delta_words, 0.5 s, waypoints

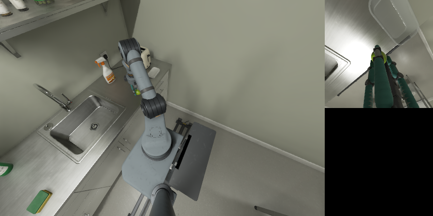R -228 758 657, -1 100 1, 49 -1 87, 48. Base. Camera 847, 0 84 54, 100 0 0

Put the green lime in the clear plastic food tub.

R right 23 up 25 away 91 tipaway 0 close 9
